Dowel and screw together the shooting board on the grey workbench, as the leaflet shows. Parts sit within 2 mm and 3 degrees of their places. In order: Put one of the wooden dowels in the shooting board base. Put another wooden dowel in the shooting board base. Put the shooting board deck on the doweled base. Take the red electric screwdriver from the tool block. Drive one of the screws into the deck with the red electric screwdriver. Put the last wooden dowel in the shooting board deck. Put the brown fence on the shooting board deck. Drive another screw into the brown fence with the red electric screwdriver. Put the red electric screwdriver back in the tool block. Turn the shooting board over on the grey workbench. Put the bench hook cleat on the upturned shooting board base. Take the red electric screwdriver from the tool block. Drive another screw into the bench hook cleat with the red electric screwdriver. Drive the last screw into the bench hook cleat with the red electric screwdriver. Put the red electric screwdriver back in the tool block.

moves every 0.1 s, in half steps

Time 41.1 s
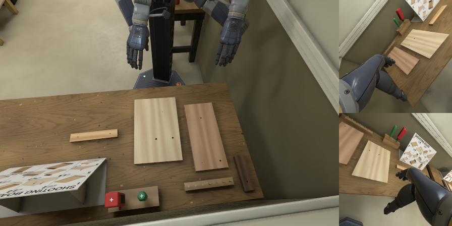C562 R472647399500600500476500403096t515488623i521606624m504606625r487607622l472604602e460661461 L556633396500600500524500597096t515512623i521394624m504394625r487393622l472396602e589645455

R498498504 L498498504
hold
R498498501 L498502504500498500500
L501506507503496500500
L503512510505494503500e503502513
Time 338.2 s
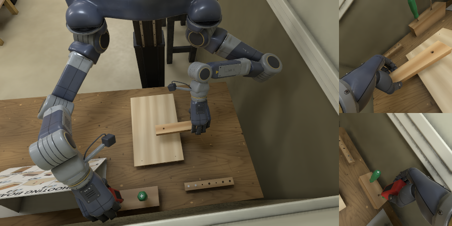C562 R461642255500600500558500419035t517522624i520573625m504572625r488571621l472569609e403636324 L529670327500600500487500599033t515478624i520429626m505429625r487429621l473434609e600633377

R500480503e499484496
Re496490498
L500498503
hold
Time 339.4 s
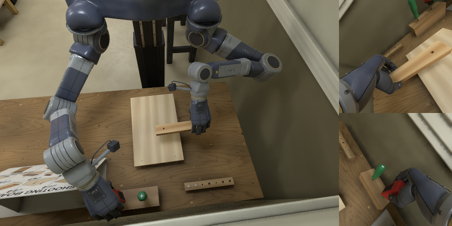C562 R461655255500600500558500419035t516522624i520573626m504572625r488570621l472569609e402643327 L529670327500600500487500599033t515478624i520429626m505429625r487429621l473434609e600633377

hold
hold
R500498503t500534488i501479495m500489497r500496499
Rt499512497i500493499m500496499r500499500
Rt500499500i500501500m500501500r500501500l500501500
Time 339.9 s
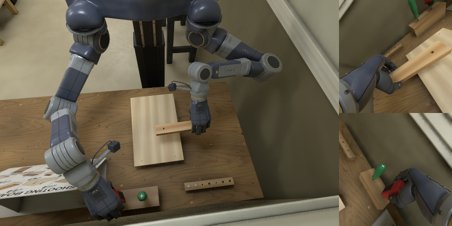C562 R461655255500600500558500419037t516521624i521574626m504573626r488571622l472569609e402643327 L529670327500600500487500599033t515478624i520429626m505429625r487429621l473434609e600633377

Rt500498500i499502500m500502500r500502500l500503500
Rt500498500i499503500m500503500r500503500l500504500
Rt500497500i499504500m500504500r500504500l500505500
Rt500487500i500511500m500511500r500511500l500515500
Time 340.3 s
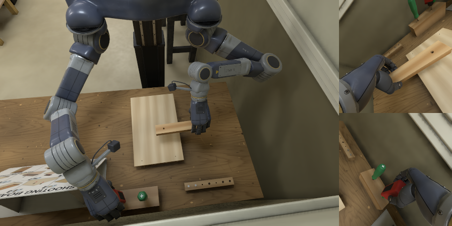C562 R461655255500600500558500419044t516518624i519578626m504577626r488575622l472574610e402643327 L529670327500600500487500599033t515478624i520429626m505429625r487429621l473434609e600633377

Rt499489500i501510500m500509500r500511500l501512500
Rt499493500i501505500
Rl500504499
Ri501498500
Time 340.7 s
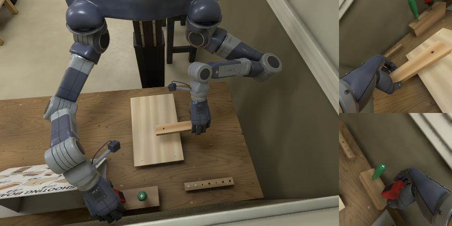C562 R461655255500600500558500419061t515509624i520585626m504584626r488585622l473586609e402643327 L529670327500600500487500599033t515478624i520429626m505429625r487429621l473434609e600633377

Rl500502500
R500500503
R500512503
R503524503
R501530502
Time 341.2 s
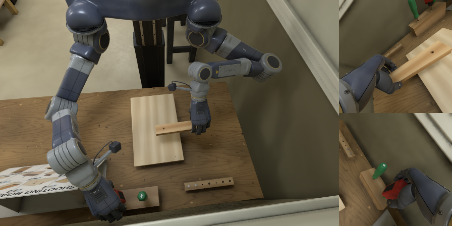C562 R462658255500600500558500419061t515509624i521584626m504584626r488585622l473587609e403645328 L529670327500600500487500599033t515478624i520429626m505429625r487429621l473434609e600633377

R500526503
R500516503
R500504503
hold
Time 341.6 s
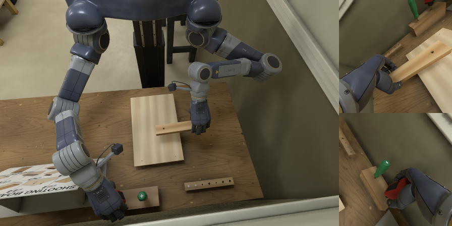C562 R462662255500600500558500419061t515509624i521584626m504584626r488585622l473587609e403647329 L529670327500600500487500599033t515478624i520429626m505429625r487429621l473434609e600633377

hold
R498498501t500505500i500496500m500495500r500495500l500496500 Lm499516494
R499498498
Rm500495500r500495500l500496500
Rt500504500i500495500m500494500r500495500l500497500
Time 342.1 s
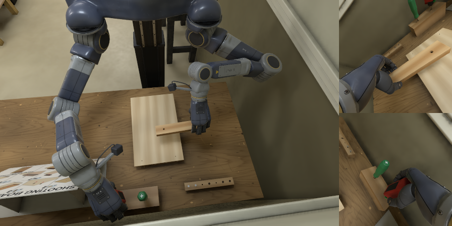C562 R462662255500600500558500419052t515513625i521580626m504579626r488580622l473582610e403647329 L529670327500600500487500599033t515478624i520429626m503429625r487430621l473434609e600633377

Rt500504500i500495500m500494500r500495500l500496500
Rt500504500i500494500m500494500r500495500
Rt500504500i500493500m500494500r500495500l500497500
Rt500504500i500494500m500494500r500495500l500497500
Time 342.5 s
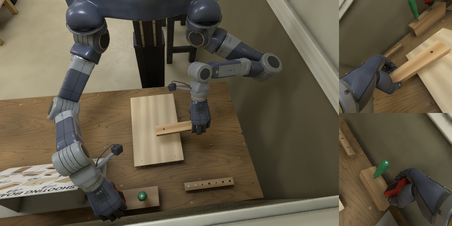C562 R462662255500600500558500419041t515517625i521574626m504573626r488574622l473579610e403647329 L529670327500600500487500599033t515478624i520429626m503430625r487430621l473434609e600633377

R500492503t500504500i500498500m500494500r500495500l500497500
R498484504t500509499i500494499m500497499r500493500l500491500
R500474503t502527493i499485496m500493497l500491500e496482493
R500464503t504542484i499476492m501488494r500494498
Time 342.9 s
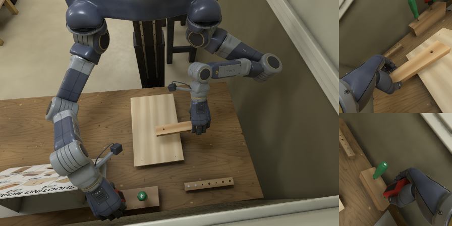C562 R462659255500600500558500419037t516519625i521572626m504571626r487569622l473569610e402645328 L529670327500600500487500599033t515478624i520429626m503430625r487430621l473434609e600633377

R498452504t504546480i499474491m501487494r501492498
R498444504t504546480i499472491m501485495l500498500
R498438504i500471490r501493498l500497500
R498438504i500471490
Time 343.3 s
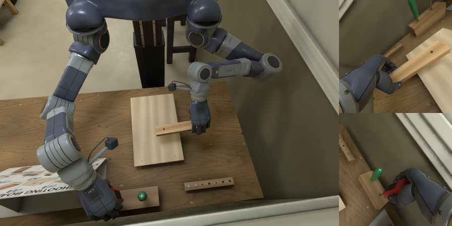C562 R462647255500600500558500419035t517521624i521572626m504570626r488568622l472566610e403639325 L529670327500600500487500599033t515478624i520429626m503430625r487430621l473434609e600633377

R500450503t502545480r500493498
R500464503
R500480503
hold
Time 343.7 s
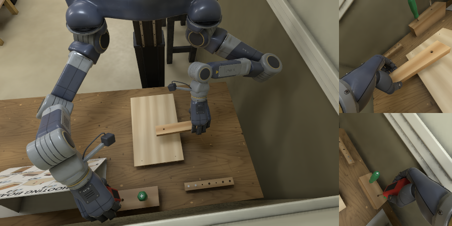C562 R462641255500600500558500419035t517521624i521572626m504570626r487568622l472565610e404634323 L529670327500600500487500599033t515478624i520429626m503430625r487430621l473434609e600633377

hold
R511496517498502501500
R524496535498504501500
R538496552500504500500e503508503
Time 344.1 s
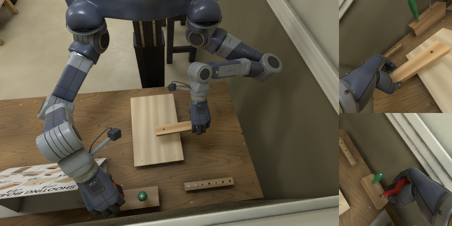C562 R464641258499600499557500418035t517521624i521572626m504570626r487568622l472565610e404635323 L529670327500600500487500599033t515478624i520429626m503430625r487430621l473434609e600633377

R548498564500504500500e507508499
R556496573500506500500e516508497 L500498503498500501500
R559496578501508502500t501545480e523506494
R564498577501506502500e531502490
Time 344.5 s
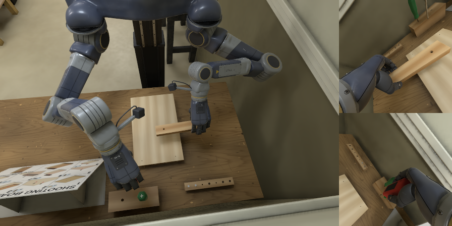C562 R478641276499600499553500415035t517521624i521572626m504570626r487568622l472565610e407637323 L529670327500600500487500599033t515478624i520429626m503430625r487430621l473434609e600633377

R566500573503506500500e539502488
R577500561503508500500e553492485
R587500545501508502500e566484482
R593498522501508502500e576478482
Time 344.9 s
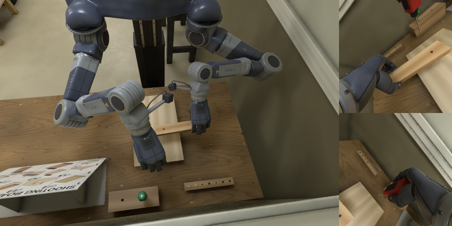C562 R495641287499600501548501412035t517521624i521572626m504570626r487568622l472565610e418636320 L529670327500600500487500599033t515478624i520429626m503430625r487430621l473434609e600632377

R595498502500508500500e580474483
R591496479500508500500e578468487 Lt503456481i500528489m501515495r500504500
R585496458500508500500e577464493
R580494447500506500500t500545480r501492497
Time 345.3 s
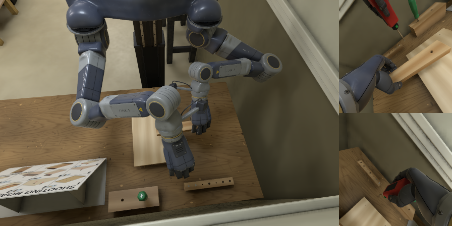C562 R516642281498600502542503409035t517521624i521572626m504570626r487568622l472565610e436629317 L529670327500600500487500599033t515478624i520429625m503429625r487430622l473434609e600633377

R578494443500506500500 Lr500506499
R572498449500506500500
R564504455497506500500
R543516467
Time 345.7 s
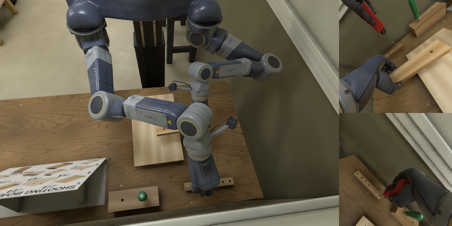C562 R532643271497600503538504408035t515521624i521571626m504570626r487569622l472565610e453621320 L530670327500600500487500599033t515478624i520429625m503430625r487430622l473434609e600633377

R522528479
R507534489
R500530497
R498516501
